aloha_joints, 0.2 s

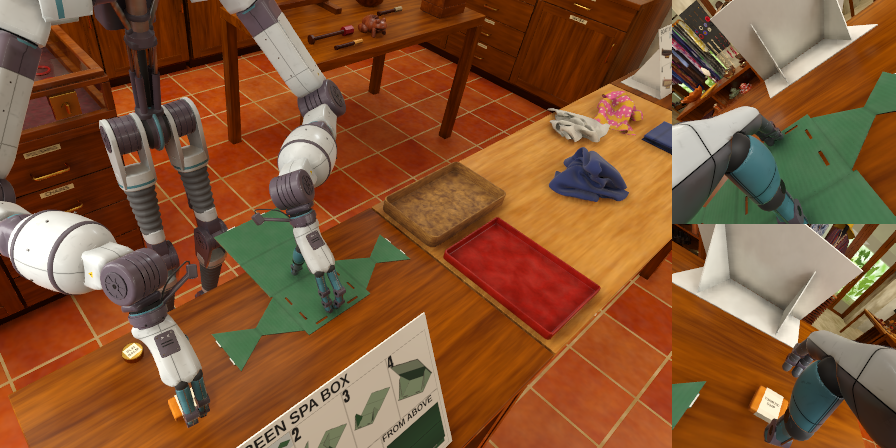R joints 32 37 -29 93 23 -67 35, 723 -311 71, 0 0 -100, 99 -12 0, 88, tips 21 4 153, 30 112 154, 6 112 155. L joints 34 29 -52 102 7 -73 55, 636 69 21, 3 1 -100, -100 -1 -3, 119, tips 21 14 152, 30 -130 154, 6 -131 155. Torso joints 567. Base. Camera 1220 -461 968, -52 52 -68, 64 76 9
[0.586, 0.498, -0.900, 1.777, 0.125, -1.268, 0.955, 1.00, 0.021, 0.014, 0.152, 0.030, -0.130, 0.154, 0.006, -0.131, 0.155, 0.555, 0.644, -0.507, 1.630, 0.404, -1.168, 0.607, 0.74, 0.021, 0.004, 0.153, 0.030, 0.112, 0.154, 0.006, 0.112, 0.155, 0.567, 0.000, 0.000, 0.000]

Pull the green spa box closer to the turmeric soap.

[0.596, 0.473, -0.905, 1.756, 0.126, -1.272, 0.951, 1.00, 0.023, 0.013, 0.152, 0.030, -0.130, 0.154, 0.007, -0.129, 0.155, 0.556, 0.644, -0.507, 1.630, 0.405, -1.168, 0.607, 0.74, 0.021, 0.003, 0.153, 0.030, 0.112, 0.154, 0.006, 0.112, 0.154, 0.567, 0.000, 0.000, 0.000]
